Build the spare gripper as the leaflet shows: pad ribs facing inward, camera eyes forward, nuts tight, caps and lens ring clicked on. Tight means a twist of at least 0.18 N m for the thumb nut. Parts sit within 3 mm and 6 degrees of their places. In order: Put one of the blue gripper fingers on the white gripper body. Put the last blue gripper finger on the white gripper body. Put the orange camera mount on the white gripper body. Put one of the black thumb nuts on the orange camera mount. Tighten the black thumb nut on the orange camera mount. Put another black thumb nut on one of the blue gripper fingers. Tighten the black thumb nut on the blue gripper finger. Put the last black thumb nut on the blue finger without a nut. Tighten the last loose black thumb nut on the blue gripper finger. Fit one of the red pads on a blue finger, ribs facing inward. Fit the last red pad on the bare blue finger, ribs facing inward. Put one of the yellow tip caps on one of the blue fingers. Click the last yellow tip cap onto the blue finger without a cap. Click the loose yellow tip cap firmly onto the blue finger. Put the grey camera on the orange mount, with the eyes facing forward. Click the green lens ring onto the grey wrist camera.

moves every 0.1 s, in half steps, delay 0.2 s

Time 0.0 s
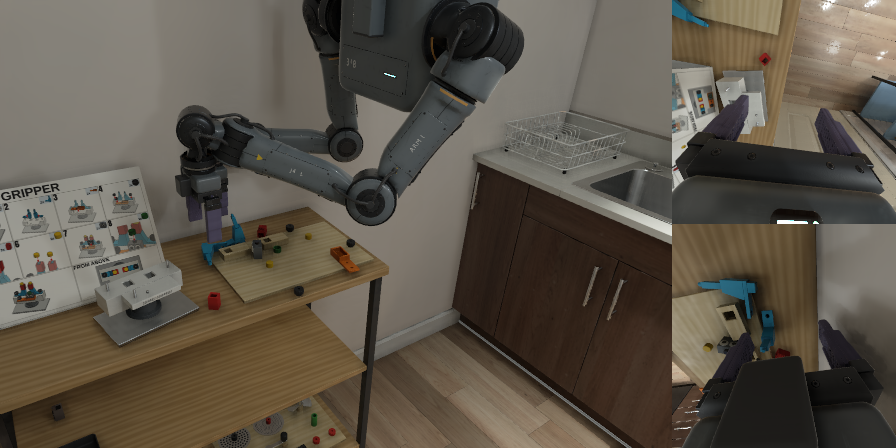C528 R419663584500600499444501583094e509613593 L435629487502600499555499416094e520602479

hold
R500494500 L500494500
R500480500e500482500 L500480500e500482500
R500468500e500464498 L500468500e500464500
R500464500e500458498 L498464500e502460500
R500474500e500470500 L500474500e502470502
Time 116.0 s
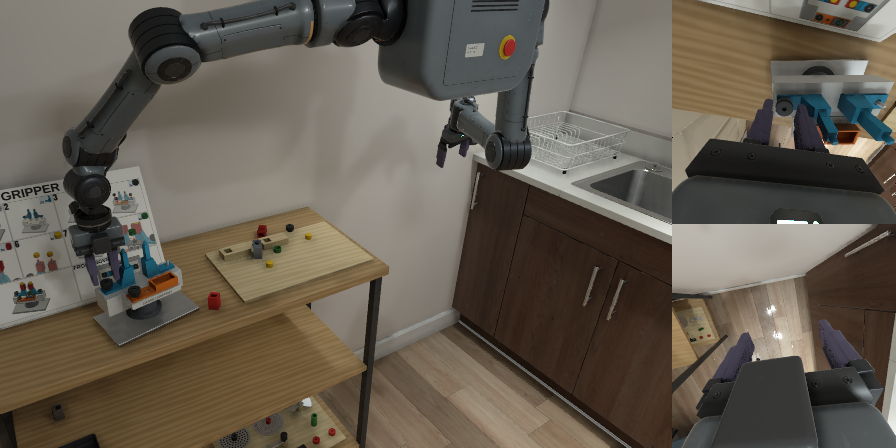C528 R606653670502595531582480554094e613606564 L381660483500600502569499572032e431535469

L500500500500386500500
L500500500500386500500
L500500500500386500500
L500500500500386500500
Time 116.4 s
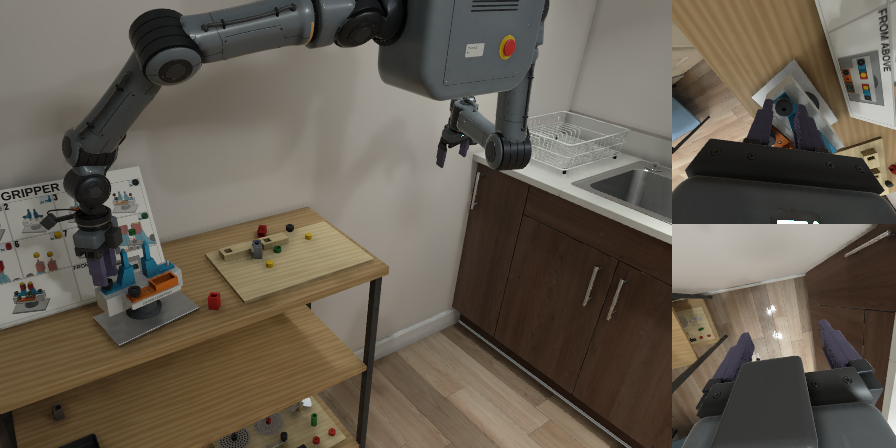C528 R606653670502595531582480554094e613606564 L381660482499600501488499599032e431535469

L500500500500386500500
L500500500500384500500
L500500500500386500500
L500500500500386500500
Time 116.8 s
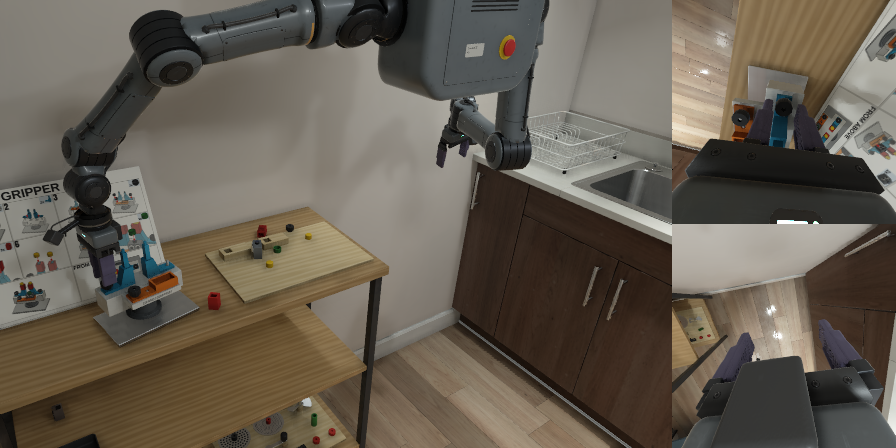C528 R606652670502595531582480554094e613606564 L382660483498600500415498553032e432536469

L500500500500386500500
L500500500500386500500
L500500500500386500500e496498504
L500500502500386500500
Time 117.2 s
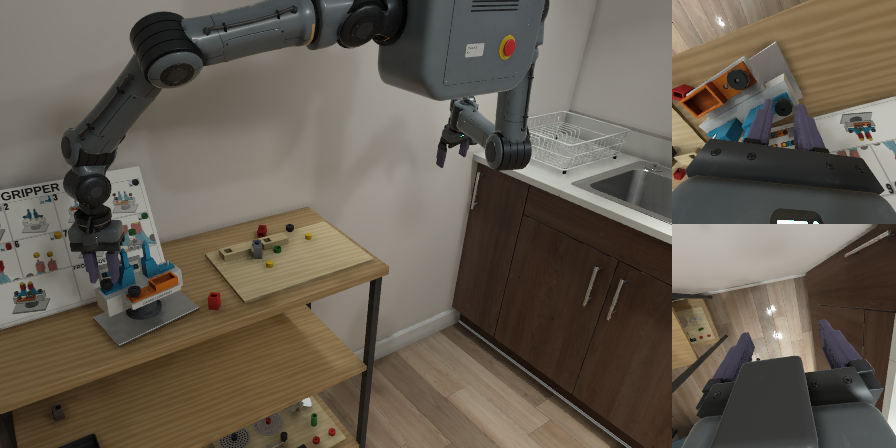C528 R606652670502595531582480554094e613606564 L382660484499600499405498469032e432536468

L500500502502386500500
L504502498500386500500
L502500500500386500500
L500500502502386500500
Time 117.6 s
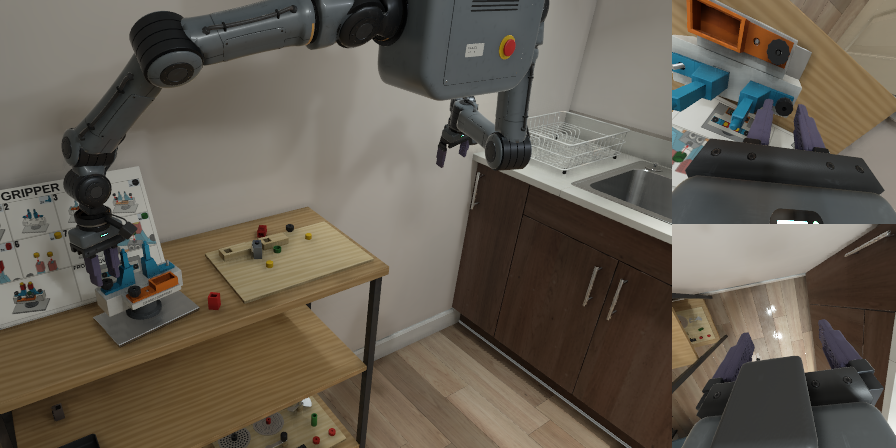C528 R606653670503595531582480554094e613606564 L381660484500600498464498407032e432536468

L498500498500390500500
L498500498500406500500
L500500500500426500500
L500500500500460500500
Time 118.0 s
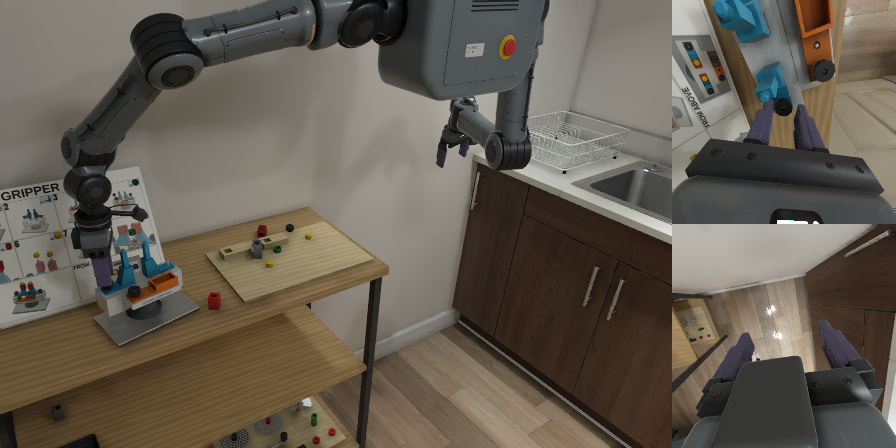C528 R606652670502595531582480554094e613606564 L380660484501600499543499410032e432537468

L500500500500488500500
hold
hold
L500510502
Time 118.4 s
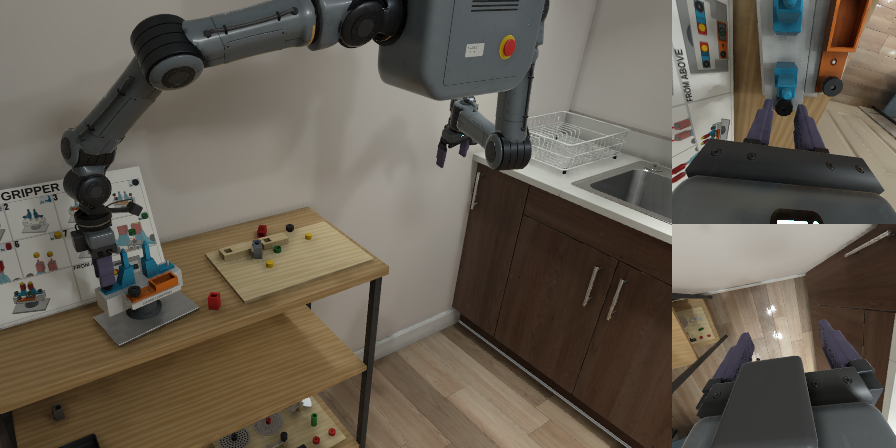C528 R606652670502595531582480554094e613606564 L380660484501600499559499419032e432537468

L500520504500500500492
L502516502
hold
L498500500500500500492
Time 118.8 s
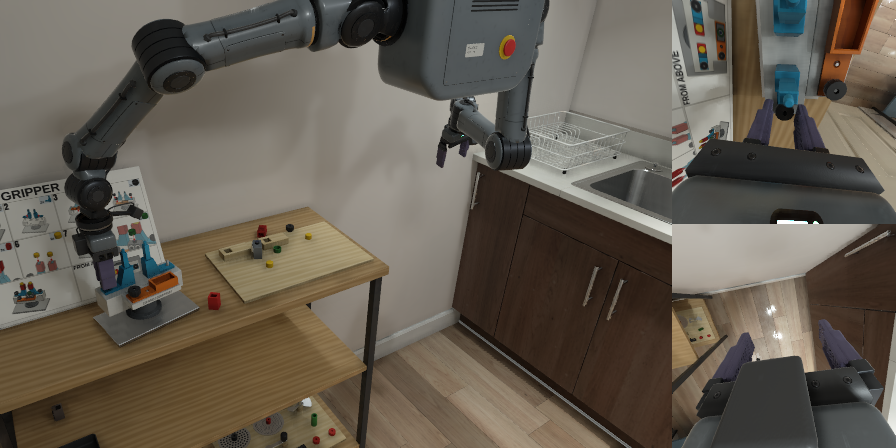C528 R606652670503595531582480554094e613606564 L381663484502600499559498419025e432539469

hold
hold
L498498500500506500492
L498498500500528500500
L498498500500554500500
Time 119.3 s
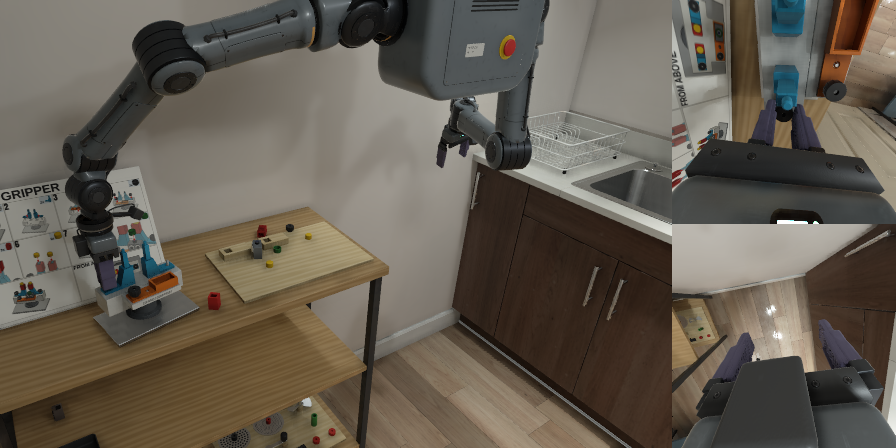C528 R606653670503595531582480554094e613606564 L381663484502600499559498419025e432540469

L498498500500580500500
L498498502500598500500
L498498502500604500500
L498498502500608500500
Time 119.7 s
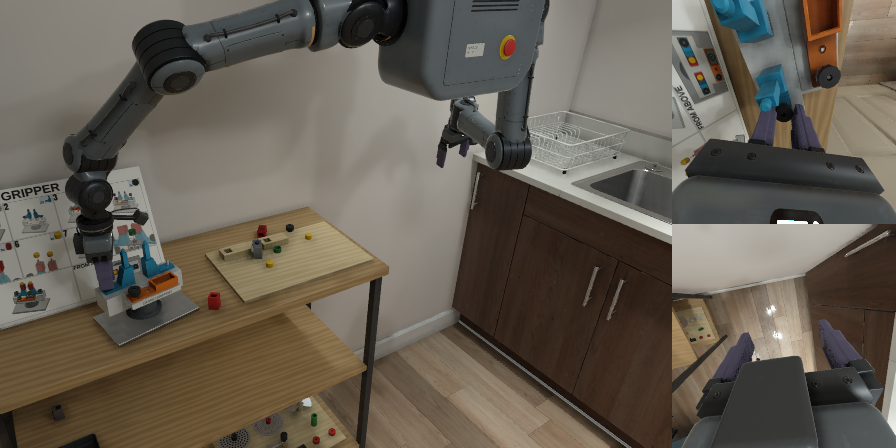C528 R606652670503595531582480554094e613606564 L381663484501600498514498401025e432539469

L498498504500608500500
L498498504500606500500
L498498506502606500500
L498498506502608500500
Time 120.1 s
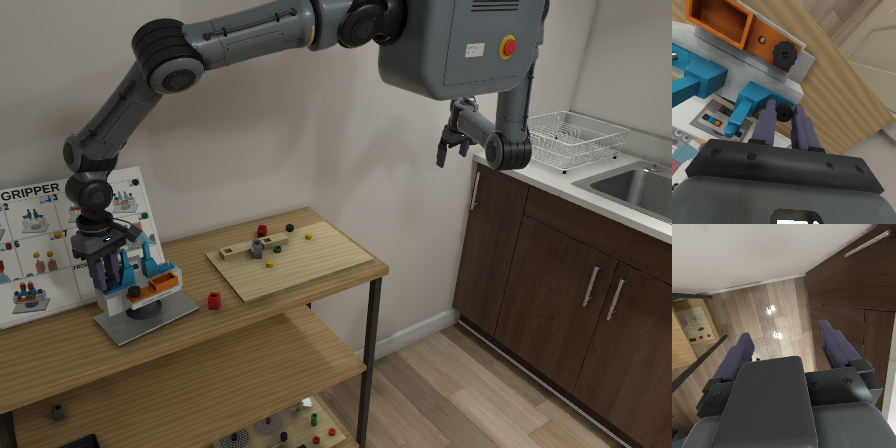C528 R606653670503595531582480554094e613606564 L382663484500600498437498422025e432539470

L498498506502608500500
L500498508502608500500e492492506
L500498508500606500500
L500498508500606500500
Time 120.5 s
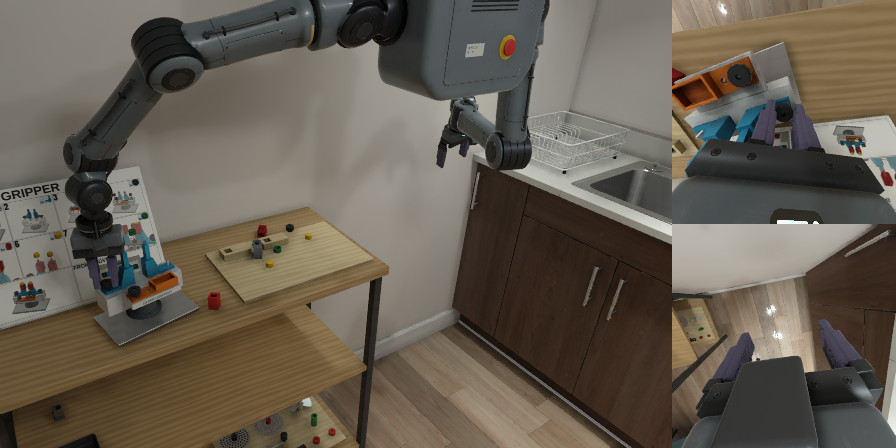C528 R606653670503595531582480554094e613606564 L382663483498600499400498494025e431538470

L502498506502608498500
L502498506502608498500
L502498506502608498500
L502498506500606498500
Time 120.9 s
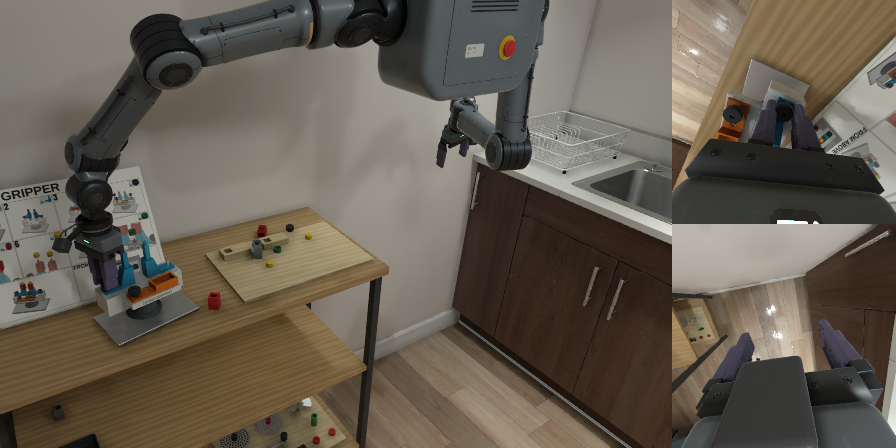C528 R606653670503595531582480554094e613606564 L382663483498600500428499569025e431537471

L502498506500606498500
L504498506500608498500
L504498504500608498500
L504496504500608498500
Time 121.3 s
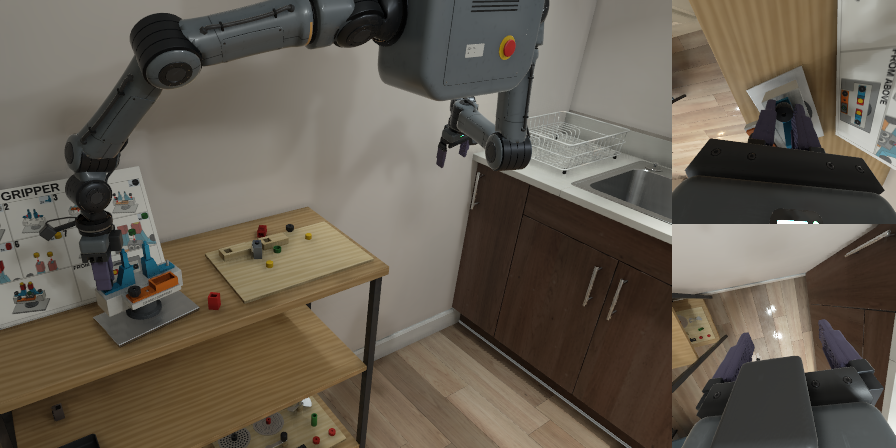C528 R606653670503595531582480554094e613606564 L381663482499600501501499600025e431537471

L504496504500606498500
L504496502500606498500
L504496502500606498500
L504496502500606498500
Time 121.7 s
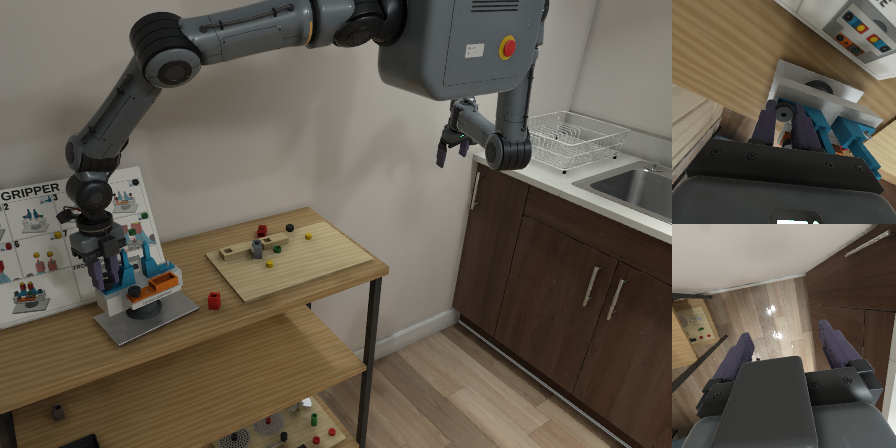C528 R606653670502595531582480554094e613606564 L380663483500600501574500567025e430537471

L502496502500608498500
L502496500500604498500
L500496500500588498500
L500496500500568498515e496492506
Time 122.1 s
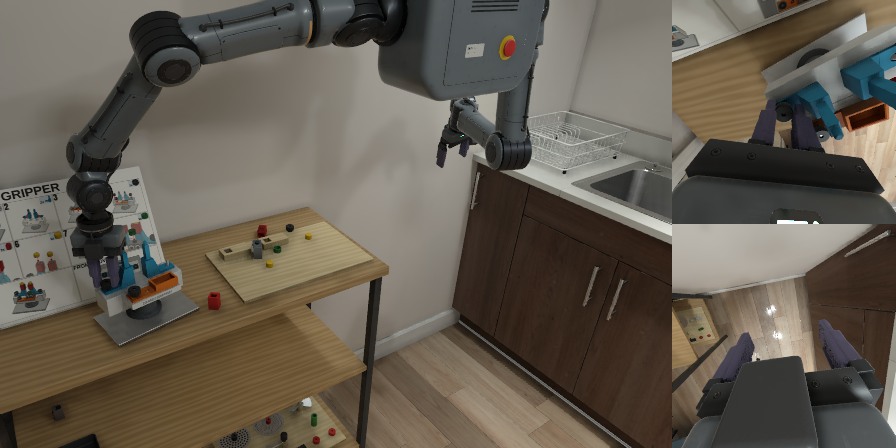C528 R606652670503595531582480554094e613606564 L380663484501600500600499491025e430536472

L500496500500538500507
hold
hold
hold
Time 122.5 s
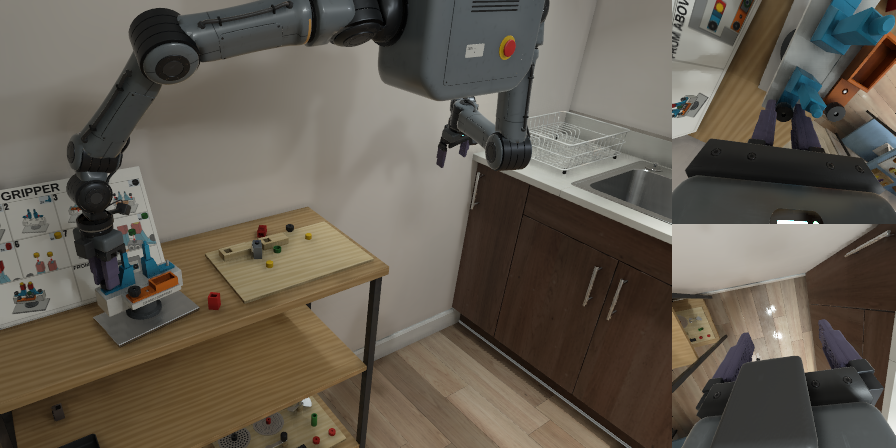C528 R606653670503595531582480554094e613606564 L380663484501600500587499451025e430535472

L500500500
L500500500
L500492500
L500486500500496500500
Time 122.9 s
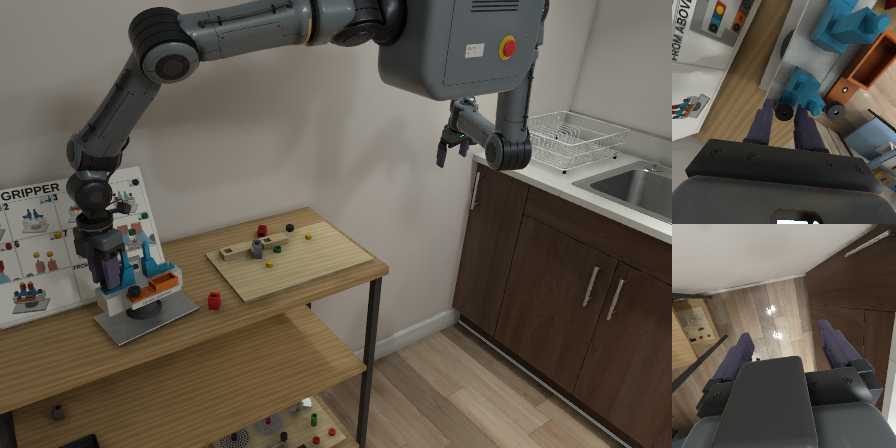C528 R606653670503595531582480554094e613606564 L380663484501600500587499451032e430535472

R500500500 L500486500500472500500
L500492498500444500500
L500498500500418500500
L500500502502398500500
